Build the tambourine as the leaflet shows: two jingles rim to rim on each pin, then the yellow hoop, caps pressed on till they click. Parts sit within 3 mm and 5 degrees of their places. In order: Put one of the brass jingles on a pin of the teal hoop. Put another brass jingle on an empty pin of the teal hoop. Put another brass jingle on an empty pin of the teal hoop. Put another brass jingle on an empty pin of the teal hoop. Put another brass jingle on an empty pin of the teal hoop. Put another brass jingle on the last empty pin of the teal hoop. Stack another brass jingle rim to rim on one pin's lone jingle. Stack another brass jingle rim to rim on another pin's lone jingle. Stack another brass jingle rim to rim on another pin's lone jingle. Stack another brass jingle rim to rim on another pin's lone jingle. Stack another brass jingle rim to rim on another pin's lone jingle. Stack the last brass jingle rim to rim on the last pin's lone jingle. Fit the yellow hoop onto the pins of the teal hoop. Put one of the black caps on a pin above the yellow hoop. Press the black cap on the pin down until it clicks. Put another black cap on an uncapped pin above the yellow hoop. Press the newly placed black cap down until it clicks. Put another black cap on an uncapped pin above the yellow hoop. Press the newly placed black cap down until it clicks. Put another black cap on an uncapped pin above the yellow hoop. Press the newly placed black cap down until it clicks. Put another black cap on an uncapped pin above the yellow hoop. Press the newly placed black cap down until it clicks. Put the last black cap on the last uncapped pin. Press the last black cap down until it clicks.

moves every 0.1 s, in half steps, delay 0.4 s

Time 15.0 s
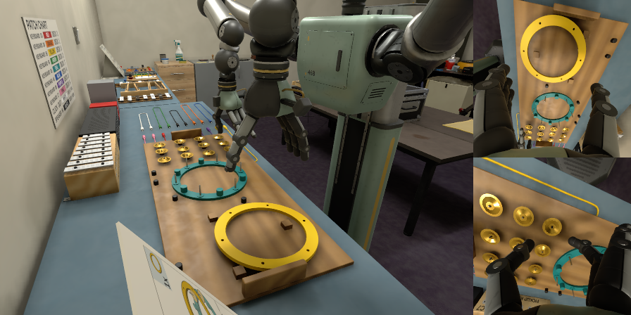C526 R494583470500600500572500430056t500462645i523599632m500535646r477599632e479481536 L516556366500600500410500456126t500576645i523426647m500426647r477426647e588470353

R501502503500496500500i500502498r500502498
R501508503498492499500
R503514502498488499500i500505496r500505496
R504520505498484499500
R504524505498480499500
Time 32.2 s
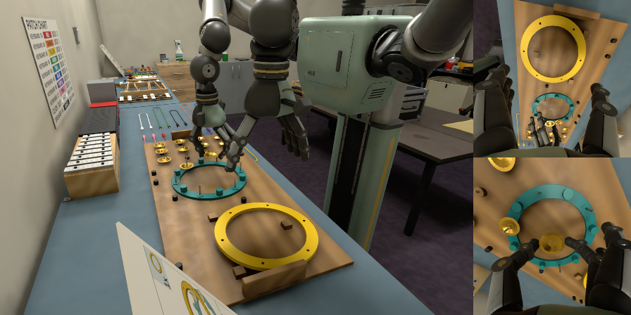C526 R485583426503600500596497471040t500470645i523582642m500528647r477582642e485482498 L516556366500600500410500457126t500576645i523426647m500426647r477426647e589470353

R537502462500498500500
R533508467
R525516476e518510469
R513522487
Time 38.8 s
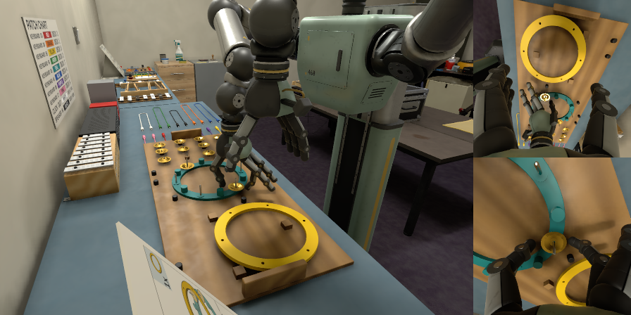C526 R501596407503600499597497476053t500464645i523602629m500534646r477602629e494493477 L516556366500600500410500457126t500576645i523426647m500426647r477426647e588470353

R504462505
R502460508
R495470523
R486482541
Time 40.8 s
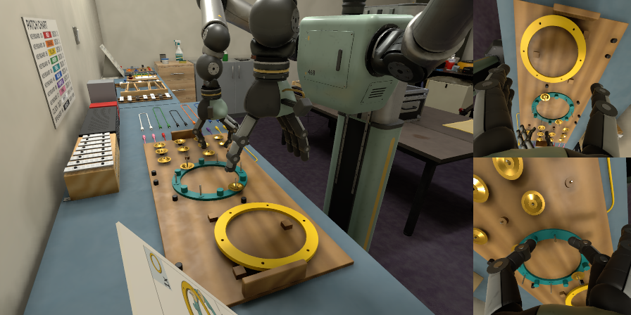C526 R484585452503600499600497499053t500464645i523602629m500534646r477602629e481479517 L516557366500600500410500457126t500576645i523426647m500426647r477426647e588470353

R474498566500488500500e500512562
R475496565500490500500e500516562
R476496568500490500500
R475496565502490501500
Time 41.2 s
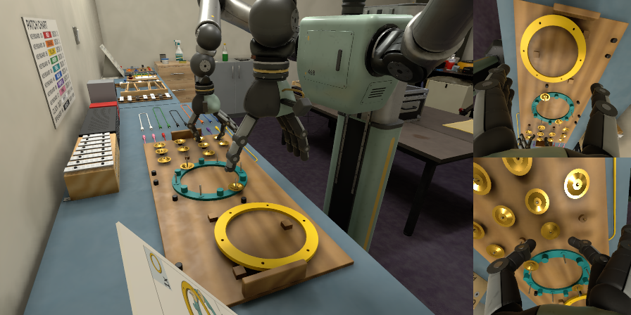C526 R477585467503600500600497509053t500464645i523602629m500534646r477602629e480478532 L516556366500600500410500457126t500576645i523426647m500426647r477426647e588470353

R478500557502492501500e504522550
R481500552e502528549
R482504550
R484510544
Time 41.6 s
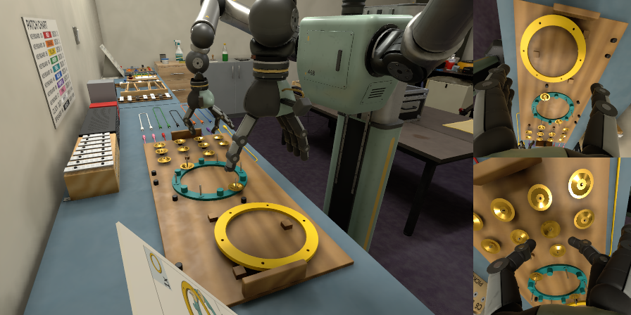C526 R471585481503600500599497517053t500464645i523602629m500534646r477602629e481481546 L516556366500600500410500457126t500576645i523426647m500426647r477426647e588470353

R492522528
R498532511
R501536503
R500532500
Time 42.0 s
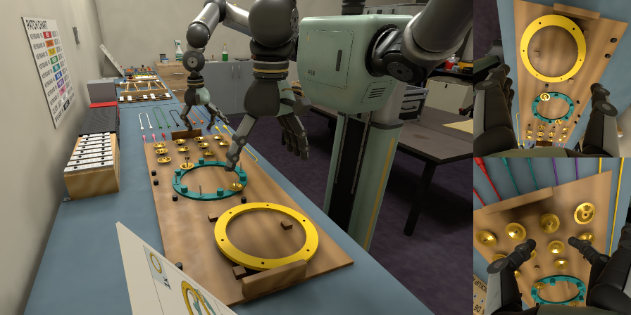C526 R467585493503600500598497519053t500464645i523602629m500534646r477602629e482485558 L516556366500600500410500457126t500576645i523426647m500426647r477426647e588470353

R502524501
R501518503
R502512501e494520501
R502506501e494522501
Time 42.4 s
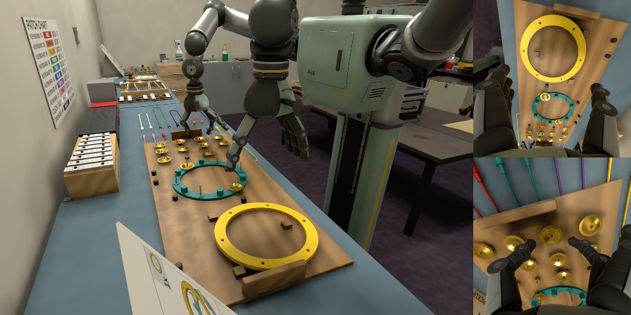C526 R466592495503600501598497519053t500464645i523602629m500534646r477602629e481489559 L516556366500600500410500456126t500576645i523426647m500426647r477426647e588470353

R502502501
hold
hold
hold
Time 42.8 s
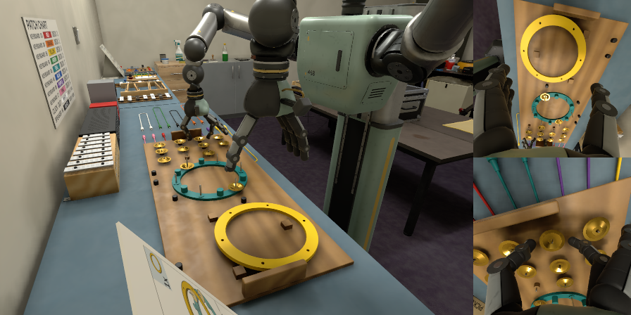C526 R466596495503600501598497519053t500464645i523602629m500534646r477602629e480492559 L516556366500600500410500457126t500576645i523426647m500426647r477426647e588470353

hold
hold
hold
R503500499
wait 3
Rt500503500m500497500
R502500501t500505500m500495500
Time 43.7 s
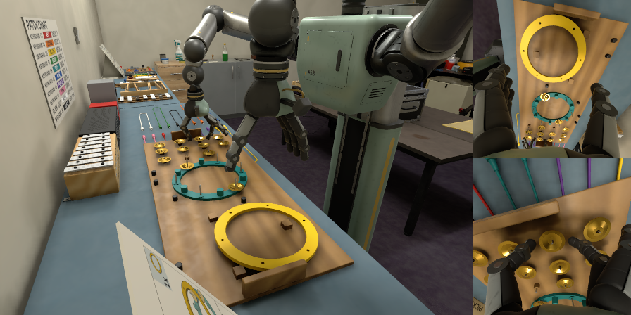C526 R466597495503600501598497519053t500464645i523602629m500534646r477602629e480493560 L516556366500600500410500457126t500576645i523426647m500426647r477426647e588470353

hold
Rt500504500m500495500
Rt500505500m500496500
Rm500496500
Rt500505500m500496500
Rt500501500m500498500
Rt500503499i500497503m500493498r500497503
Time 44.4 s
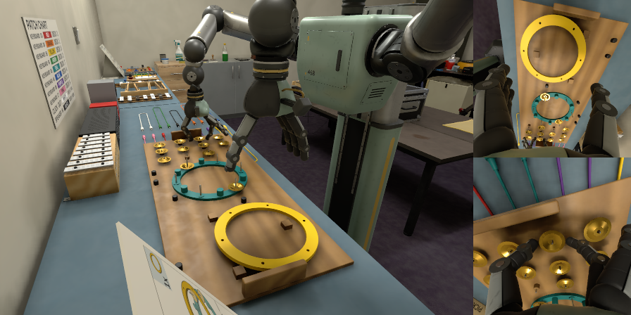C526 R466597495503600501598497519045t500468645i523602629m500530646r477602629e480493559 L516556366500600500410500457126t500576645i523426647m500426647r477426647e588470353

Rt500506499i500495505m500488497r500495505
Rt500507498i500494505r500494505
Rt500508498i500494505r500494505
Ri500494505m500489497r500494505
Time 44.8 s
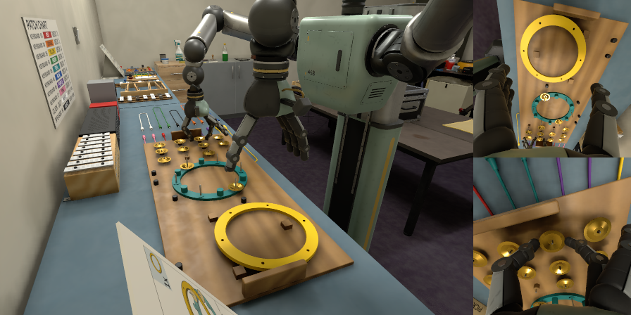C526 R466597495503600501598497519040t500470645i523602629m500528647r477602629e480493559 L516556366500600500410500457126t500576645i523426647m500426647r477426647e588470353

Ri500493505r500493505
hold
R502496501i500494504r500494504
R502490501i500494504r500494504
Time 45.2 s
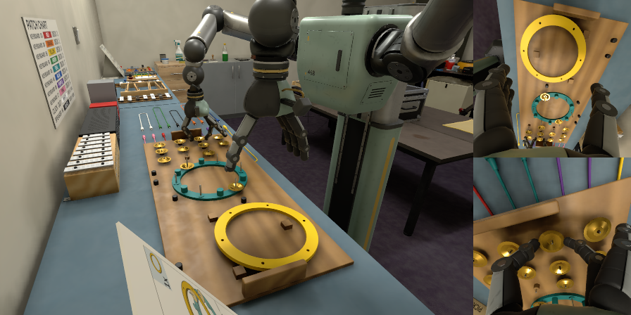C526 R466597495503600501598497519038t500471645i523597634m500526646r477597634e480493559 L516556366500600500410500457126t500576645i523426647m500426647r477426647e588470353

R500482500
R500476500
R502468501
R502460501
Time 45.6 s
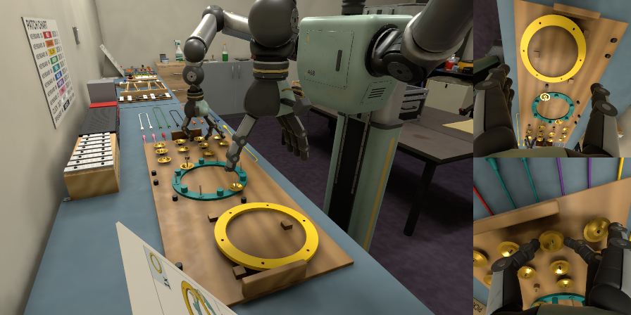C526 R466597495503600501598497519038t500471645i523590639m500526646r477590639e480493559 L516556366500600500410500457126t500576645i523426647m500426647r477426647e588470353

R504456498
R509454494
R518464476
R527476458
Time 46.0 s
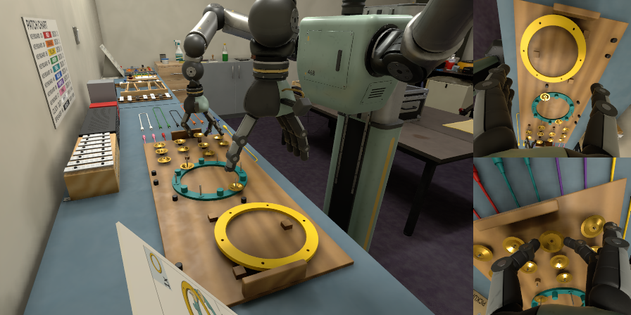C526 R466592495503600501598497519038t500471645i523585642m500526646r477585642e481491560 L516556366500600500410500457126t500576645i523426647m500426647r477426647e588470353

R532488450e490484453
R536492444e490484449
R540492442e489488443
R541494441e489492443
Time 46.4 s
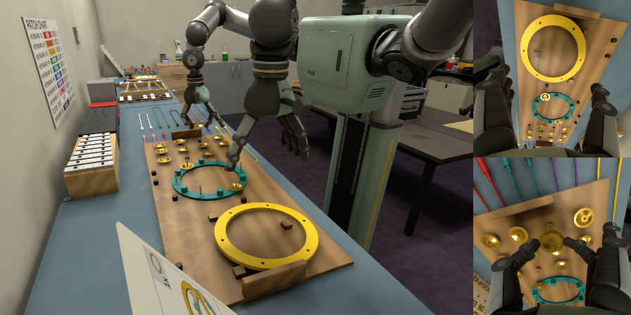C526 R467583493503600500598497519038t500471645i523585642m500526646r477585642e482488560 L516556366500600500410500457126t500576645i523426647m500426647r477426647e588470353

R543494437498500499500e491492437
R544496435
R543496437
R544494435
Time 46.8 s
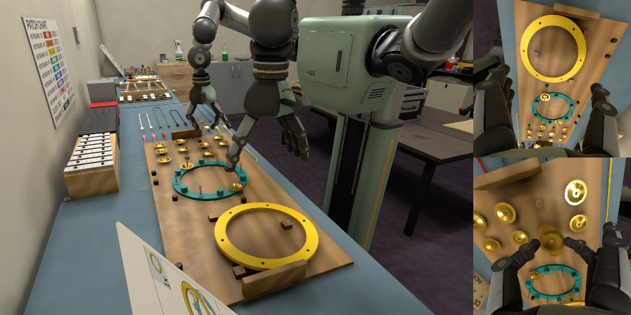C526 R474581481503600501598497519038t500471645i523585642m500526646r477585642e480484549 L516556366500600500410500456126t500576645i523426647m500426647r477426647e588470353

R544492435
R542492434
R539492435e509492430
R538494437
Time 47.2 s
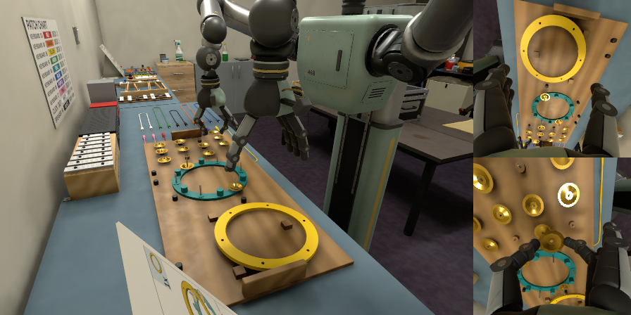C526 R483580467503600501598497519038t500471645i523585642m500526646r477585642e478483536 L516556366500600500410500457126t500576645i523426647m500426647r477426647e588470353

R536492440
R534492443
R532494450
R533496452
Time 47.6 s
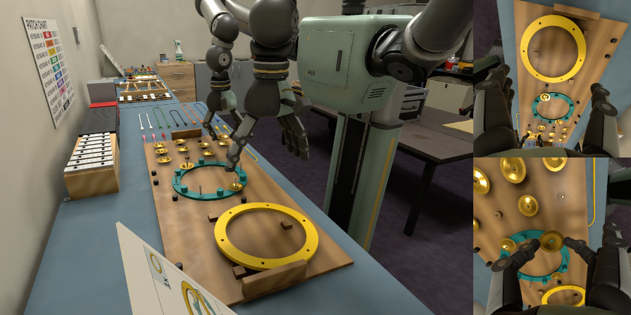C526 R492579452503600501598497519038t500471644i523585642m500526646r477585642e479482520 L516557366500600500410500457126t500576645i523426647m500426647r477426647e588470353

R530500457
R527506462
R518518476
R511528490
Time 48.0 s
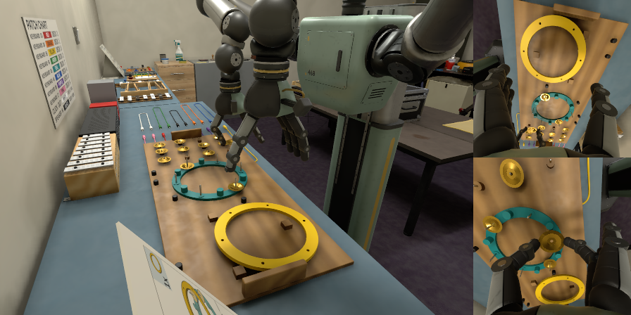C526 R499578440503600501598497519038t500471644i523585642m500526646r477585642e482481507 L516556366500600500410500457126t500576645i523426647m500426647r477426647e588470353

R504528500
R501524503e500510493
R501518503
R502510504
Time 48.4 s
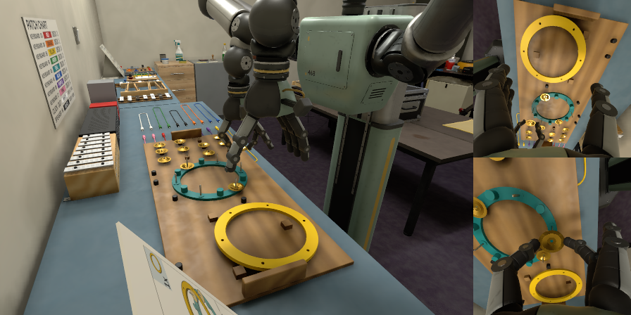C526 R505580431503600501598497519038t500471644i523585642m500526646r477585642e485483498 L517556366500600500410500457126t500576645i523426647m500426647r477426647e588470353

hold
hold
hold
hold
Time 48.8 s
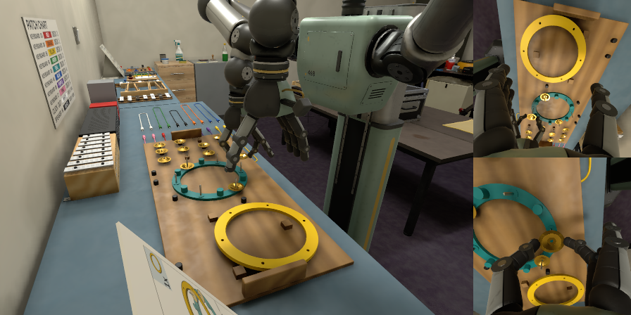C526 R505585430503600501598497519038t500471644i523585642m500526646r477585642e484486496 L516557366500600500410500457126t500576645i523426647m500426647r477426647e588470353

hold
hold
hold
R500498504
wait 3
R501504503
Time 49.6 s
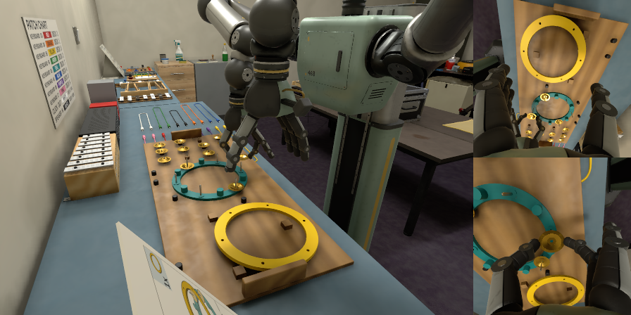C526 R506586430503600500598497519038t500471644i523585642m500526646r477585642e484486496 L516556366500600500410500456126t500576645i523426647m500426647r477426647e588470353

R501508503
R502510504
R502508504
R501506503
R501504503
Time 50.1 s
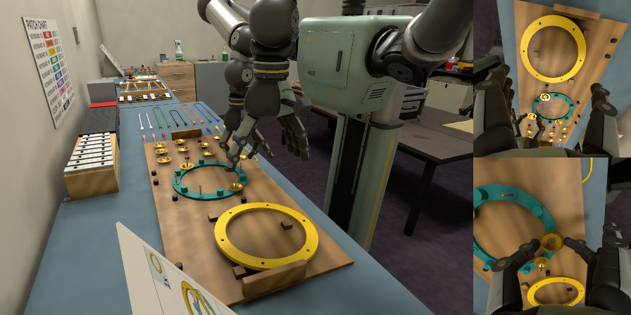C526 R505587431503600501598497519038t500471644i523585642m500526646r477585642e484486497 L516556366500600500410500457126t500576645i523426647m500426647r477426647e588470353

R501504503
hold
R501500503
hold
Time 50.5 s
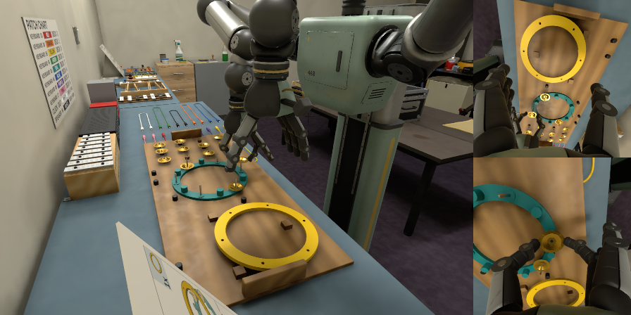C526 R505589431503600501598497519038t500471644i523585642m500526646r477585642e484488496 L516556366500600500410500457126t500576645i523426647m500426647r477426647e588470353

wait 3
R501500503
R502502501
R502504501
R501506503
R501508503
R501510503
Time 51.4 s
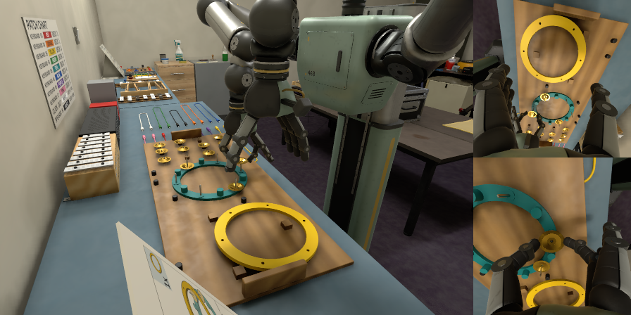C526 R505589431503600500598497519038t500471644i523585642m500526646r477585642e483488496 L516556366500600500410500457126t500576645i523426647m500426647r477426647e588470353

R501514503
R501516503
R501514503
R501514503
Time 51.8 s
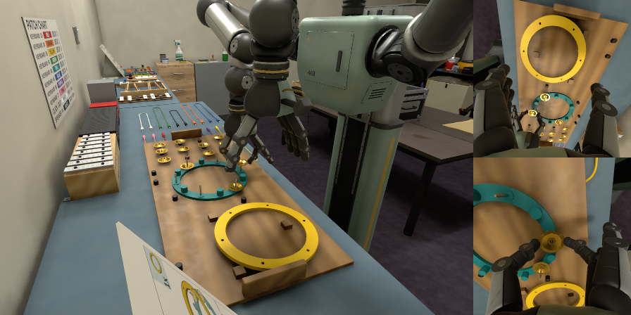C526 R505591431503600501598497519038t500471644i523585642m500526646r477585642e483489496 L516556366500600500410500457126t500576645i523426647m500426647r477426647e588470353

R501512503
R501508503
R501504503
R501502503
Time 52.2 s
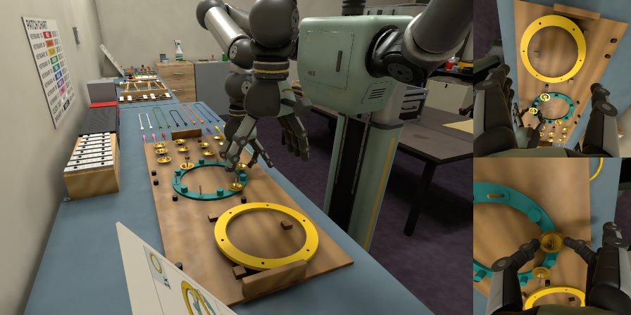C526 R505594431503600500598497519038t500471644i523585642m500526646r477585642e483491495 L516556366500600500410500457126t500576645i523426647m500426647r477426647e588470353

hold
hold
hold
Rt500504499m500494499
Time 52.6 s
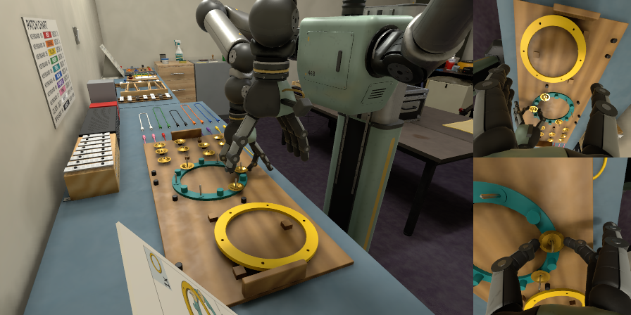C526 R505597431503600500598497519038t500471644i523585642m500526646r477585642e483493495 L516556366500600500410500457126t500576645i523426647m500426647r477426647e588470353

Rt500500501m500499500
Rt500499500m500501500
Rt500499500
Rt500499500m500501500
Rt500499500m500501500
Rt500495500i500501499m500505500r500501499
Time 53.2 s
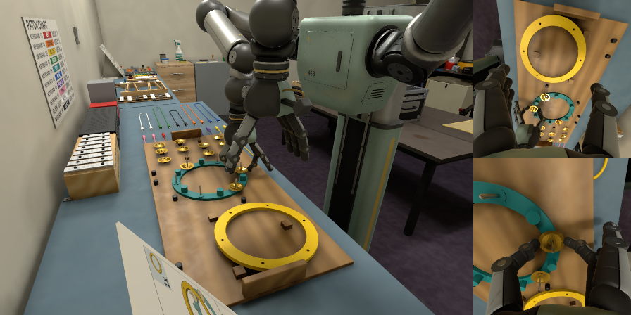C526 R505597431503600500598497519039t500471645i523585642m500527646r477585642e483493494 L516556366500600500410500457126t500576645i523426647m500426647r477426647e588470353

Rt500494500i500509494m500506500r500509494
Rt500495500i500510493r500510493
Ri500511492r500511492
Ri500509493m500502500r500509493
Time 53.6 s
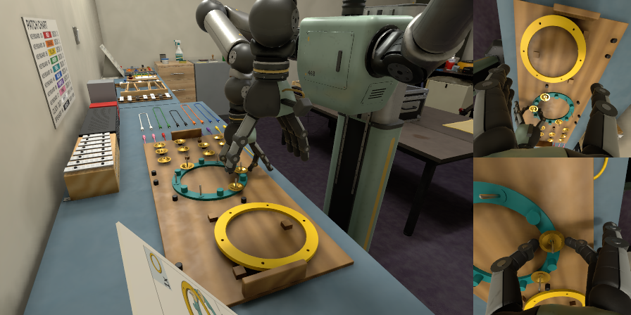C526 R505597431503600500598497519042t500469645i523585642m500528646r477585642e483493495 L516556366500600500410500457126t500576645i523426647m500426647r477426647e588470353

Ri500508493r500508493
Ri500506495r500506495
hold
Ri500502498r500502498
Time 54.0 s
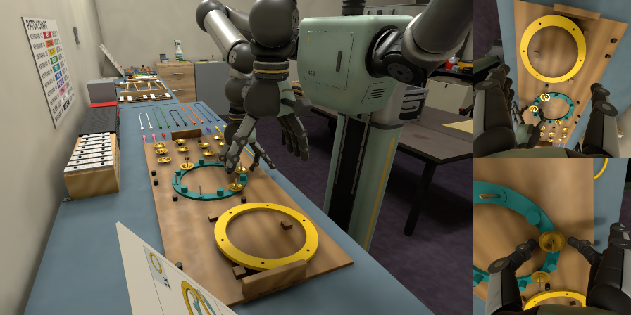C526 R505597431503600500598497519052t500464645i523594636m500534646r477594636e483493495 L516556366500600500410500457126t500576645i523426647m500426647r477426647e588470353

hold
hold
R503494502
R503488502
